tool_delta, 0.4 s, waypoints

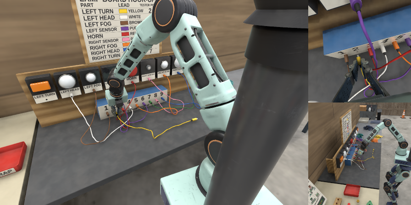R -218 500 723, -20 90 39, 89 0 46, 12. Base. Camera 558, -1 52 86, 100 1 0

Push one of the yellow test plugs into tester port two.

R505501503500500500488
